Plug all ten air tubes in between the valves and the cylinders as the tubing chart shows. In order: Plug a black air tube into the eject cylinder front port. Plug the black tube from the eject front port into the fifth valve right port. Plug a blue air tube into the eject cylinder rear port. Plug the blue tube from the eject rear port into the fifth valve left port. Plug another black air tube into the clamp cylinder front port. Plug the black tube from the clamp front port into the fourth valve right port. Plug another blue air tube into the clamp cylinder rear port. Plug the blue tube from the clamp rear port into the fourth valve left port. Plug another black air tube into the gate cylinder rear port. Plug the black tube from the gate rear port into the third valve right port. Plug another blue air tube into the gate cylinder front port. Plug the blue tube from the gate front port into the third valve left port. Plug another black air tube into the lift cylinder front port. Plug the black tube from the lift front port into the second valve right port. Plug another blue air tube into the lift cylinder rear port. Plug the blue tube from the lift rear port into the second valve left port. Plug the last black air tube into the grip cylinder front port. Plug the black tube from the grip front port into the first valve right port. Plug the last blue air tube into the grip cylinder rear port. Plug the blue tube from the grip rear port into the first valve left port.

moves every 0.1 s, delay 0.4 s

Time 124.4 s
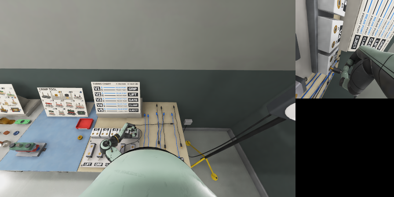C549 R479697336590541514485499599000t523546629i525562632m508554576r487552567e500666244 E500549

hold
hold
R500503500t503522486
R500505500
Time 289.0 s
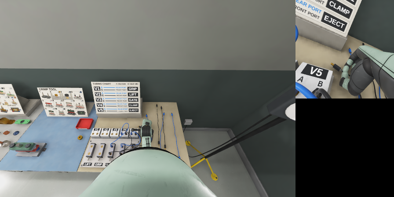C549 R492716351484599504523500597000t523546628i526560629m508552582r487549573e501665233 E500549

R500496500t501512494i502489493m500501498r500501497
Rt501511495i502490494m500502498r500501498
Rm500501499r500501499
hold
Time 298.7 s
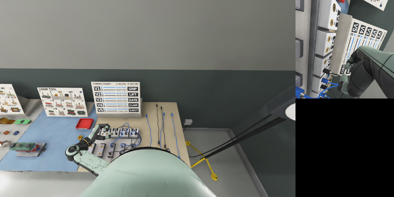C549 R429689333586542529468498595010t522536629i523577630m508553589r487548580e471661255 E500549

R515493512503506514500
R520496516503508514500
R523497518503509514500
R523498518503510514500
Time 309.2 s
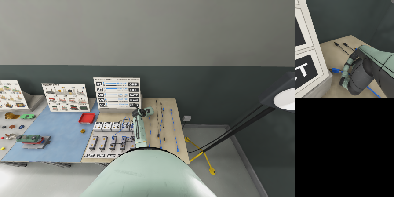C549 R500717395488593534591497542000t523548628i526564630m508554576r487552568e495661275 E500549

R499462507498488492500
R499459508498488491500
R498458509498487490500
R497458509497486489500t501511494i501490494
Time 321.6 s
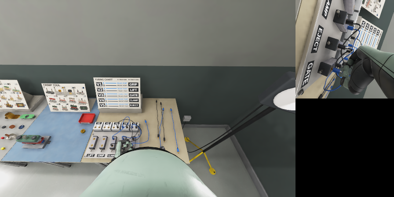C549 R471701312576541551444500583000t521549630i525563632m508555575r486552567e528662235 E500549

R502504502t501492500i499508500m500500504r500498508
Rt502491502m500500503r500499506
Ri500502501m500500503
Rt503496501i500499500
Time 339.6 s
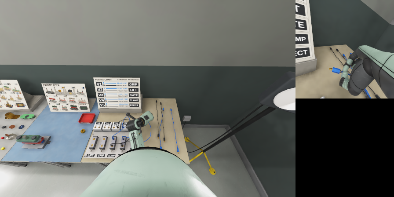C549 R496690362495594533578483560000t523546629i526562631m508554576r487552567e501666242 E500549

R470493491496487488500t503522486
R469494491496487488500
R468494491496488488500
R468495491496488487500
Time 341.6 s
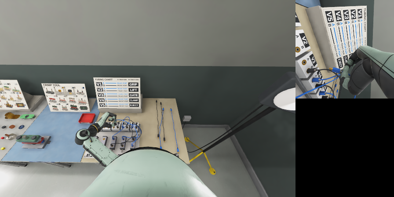C549 R439677349570566526485479596000t523548629i525562631m508554576r487552567e477662259 E500549

R490515501496498490500t503520488i505480485
R494517500497499494500t503521486i505478483
R497518500498499498500t503522486
R499515500t503521486
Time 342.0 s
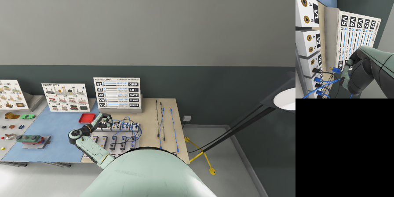C549 R431681350584549523478493597000t523548628i525562631m508554576r487552567e465657264 E500549

R500510500500500500500t502517490i504482487m500501499
R500505500t501513492i503485490m500501498r499501499
Rt501510495i502488493
Rm501500500r500500499
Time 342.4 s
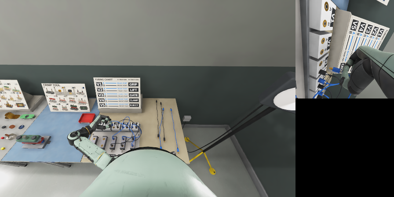C549 R428688350589540522476500597000t523548628i525562631m508554576r487552567e460654266 E500549

Ri502488492m500500501r500499500
hold
hold
Rt501511494r500500501
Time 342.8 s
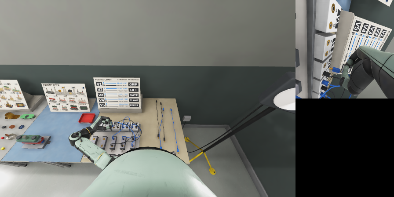C549 R428691350589540522476500597000t523547629i526562632m508555574r486553566e460654266 E500549

hold
R500502500m500499501
R500507501
R500510502
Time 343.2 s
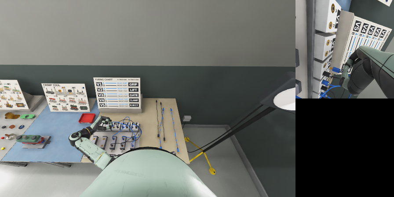C549 R427691350589540522476500597000t523547629i526562632m508555575r486552566e460654266 E500549

R501509502
R501507501
R500505500
R500504500
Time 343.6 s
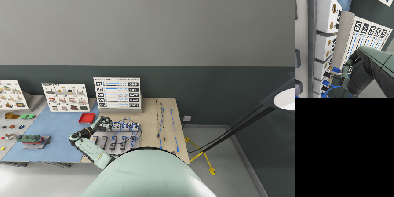C549 R427692351589540522476500597000t523547629i525562632m508554576r486552567e459654267 E500549

R500503500
R500502500
R500502499
Rt501512493i502486491
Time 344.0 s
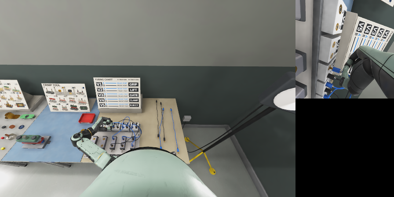C549 R428696351589540522476500597000t523547629i525562632m508554576r486552567e459654267 E500549

R501502498t501515492i503484489
Rt502517490i504482487
R501502499t502519488i503480485
Rt503521486i505479483
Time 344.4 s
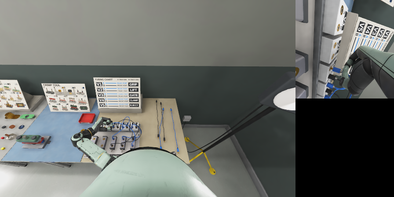C549 R427697351589540522476500597000t523547629i525562632m508554576r486552567e459654267 E500549

Rt503522485i505478482
hold
R500502500t503522486
R500503500
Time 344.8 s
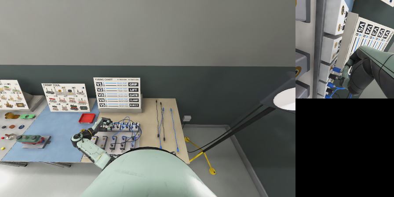C549 R428697351589540522476500597000t523547629i525562632m508554576r486552567e459654267 E500549

R500505500
R500508500
R501510499
R501510499
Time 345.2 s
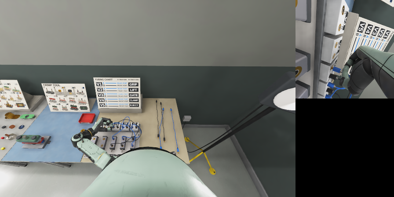C549 R428697351589540522476500597000t523547629i525562631m508554576r486552567e459654267 E500549

hold
R500504500
R500502500
R500500500
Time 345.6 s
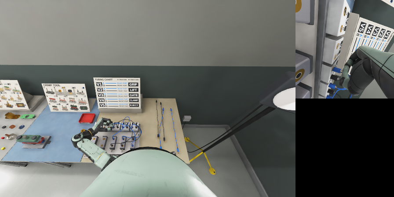C548 R427699351589540522476500597000t523547629i525562631m508554576r486552567e458653268 E500549

R500499500
R500498500
Rt503520488i505480485
Rt502516490i504483488m500501498r500500499
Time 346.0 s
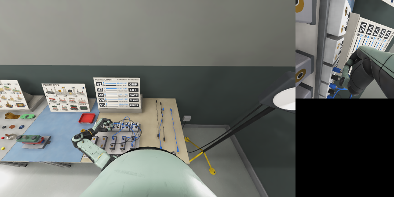C549 R427699351589540522476500597000t523547629i525562631m508554576r486552567e458653267 E500549

Rt501513493i503486491
Rt501514492i503485490m500501499
Rt502515491i504484489m500500501
Rt501511493i502489491m500499503r500499502
Rt500500497i500502496m500497508r500498506
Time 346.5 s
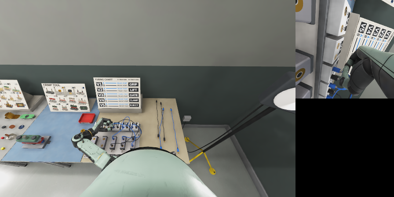C549 R428698351589540522476500597000t523547629i525562631m508554575r486552567e459654267 E500549

Rt499491500i498512499m500498512r501496509
R500500500t499489500i497514499m500500509r500499507
Rt499489501i497513501m500501508r500499507
Rt500495501i499505501m500500503r500500505
Rt500499500m500500502
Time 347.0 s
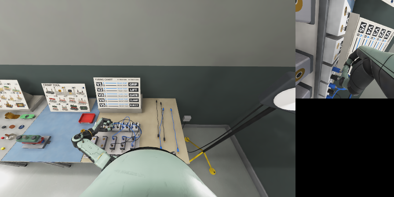C549 R428698351589540522476500597000t523547628i527563631m508553578r486551568e459654267 E500549

Rt500501500i500499500m500500501
hold
hold
R498499499
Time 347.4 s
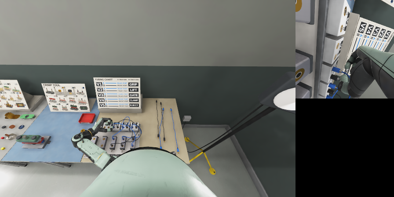C549 R428698351589540522476500597011t522535628i523577630m508553589r486549578e459653267 E500549

R496498498
R492494498
R488489497
R485482496500500501500
R485476496501500503500
R489473497502500506500
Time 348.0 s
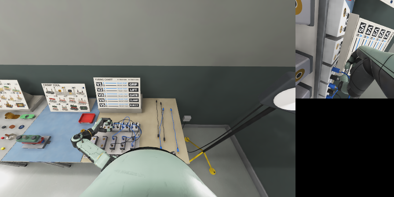C549 R427698350589540522476500597009t522536628i523577631m508553590r487549579e458653267 E500549

R493473498504500509500
R499476500505500512500
R504481503506501514500
R513487507506503515500
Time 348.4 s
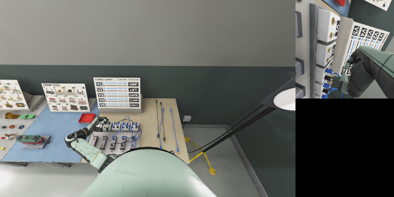C549 R421690349588542522476499597009t522536628i523577631m508553590r487549579e455652267 E500549

R521492511505504516500
R530497517505506515500
R537501521505508515500
R539503522505509514500
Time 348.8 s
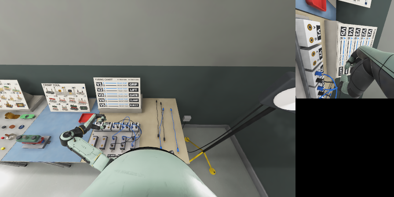C549 R419681349579556526477488597009t522536628i523577631m508553590r487549579e459654265 E500549

R539503521505510513500
R540503522505511513500
R541503523505511513500
R541503523505511513500
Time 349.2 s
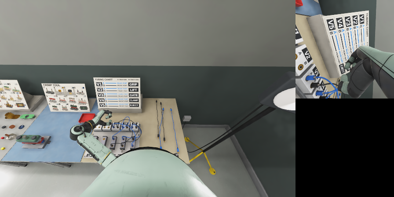C549 R431679356566572524490476597009t522536628i523577631m508553590r487549579e469658264 E500549

R541502523506511512500
R541502523506511512500
R541503523506512512500
R542503524506512511500
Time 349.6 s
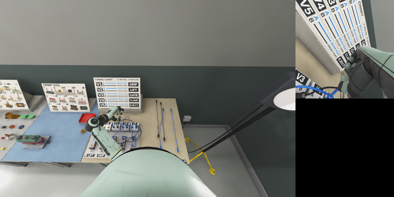C549 R449681366553583520512470595009t522536628i523577631m508553590r487549579e478661265 E500549

R542503524506512511500
R543503524506513511500
R543503525506513511500
R543503525507512511500
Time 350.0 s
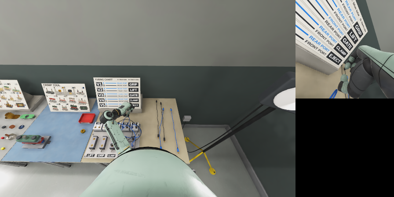C549 R466683376539590518535467588009t522536628i523577631m508553590r487549579e484661268 E500549

R543503524507513510500
R544503524507513510500
R544503524507513511500
R544504524506513511500
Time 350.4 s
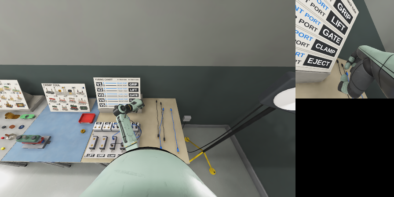C549 R485685387526594520557468576009t522536628i523577631m508553590r487549579e488661272 E500549

R543503525506512510500
R544503526506513510500
R544503526507513510500
R543505525506512510500
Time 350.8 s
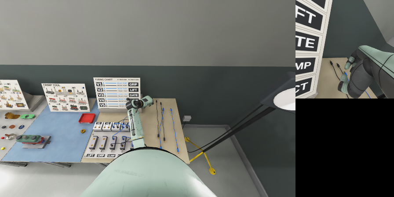C549 R504686397514596525576473559009t522536628i523577631m508553590r487549579e493659279 E500549

R541508524505512510500
R533515520503511510500
R524524514501509509500
R513532507500506507500
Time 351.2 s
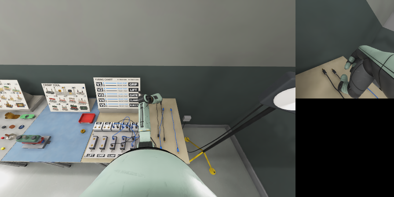C549 R524688409504595532589482541009t522536628i523577631m508553590r487549579e499655289 E500549

R504537502500504505500
R500537500
R498532500
R498523500500500500500
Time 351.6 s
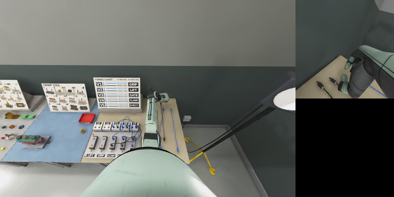C549 R538695417495593537597495525009t522536628i523577631m508553590r487549579e505649299 E500549

R498514500
R499506500
R499502499
hold
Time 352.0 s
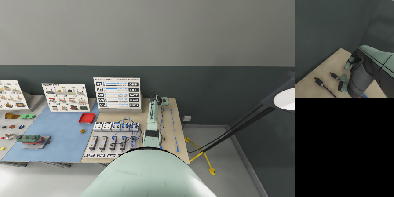C549 R540710418492593537598500521009t522536628i523577631m508553590r487549579e507647302 E500549

hold
R499506501
R499512502
R499516503499500500500
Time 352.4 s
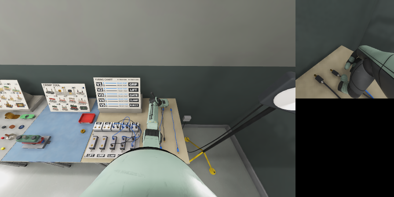C549 R539714418492593537598500521009t522536628i523577631m508553590r487549579e507646303 E500549

R499517504
R499514502
R500510500
R500507499
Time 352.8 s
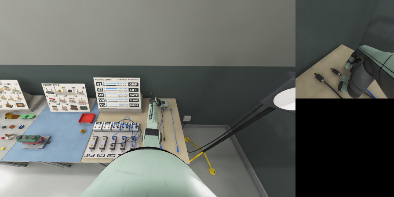C549 R539717419492593537598500521009t522536628i523577631m508553590r487549579e507645304 E500549

R500505499
R500503500
Rr500500501
hold
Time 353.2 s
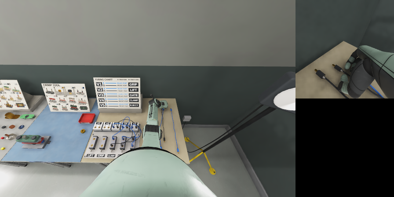C549 R539723419492593536598500521009t522536628i523577631m508553590r487549579e507642308 E500549

hold
Rt500502500i500497500
Rt500504500i500495500
hold
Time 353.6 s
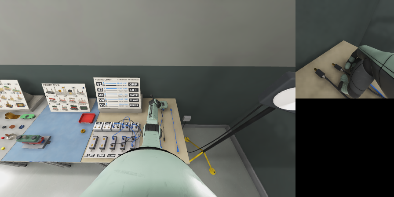C549 R539724420492593536598500521009t522536628i523577631m508553590r487548579e507641309 E500549

Rt500503500i501495500
Ri501495500
Rt500501500i501495500
Rt500503500i500495500
Rt500504500i500495500
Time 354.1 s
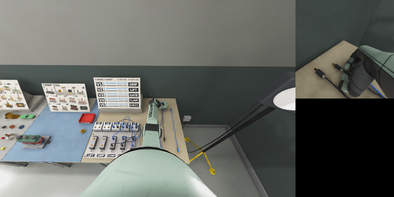C549 R539724420492593536598500521004t522540629i524572631m508553590r487548579e507641309 E500549

Rt500504500i500495500
Rt500504500i501495499
Rt500504500i501495499
Rt500505500
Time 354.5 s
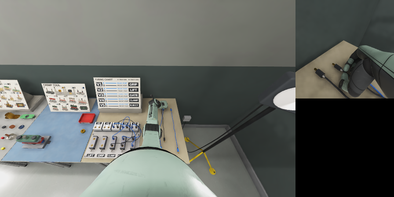C549 R539724420492593536598500521000t522542629i525566631m508553590r487548579e507641309 E500549

Rt500503498i500497498
Rt501512493i502488492m500500497r500500498
Rt503520488i504481486m500499496r500500496
Rt504523485i505478483
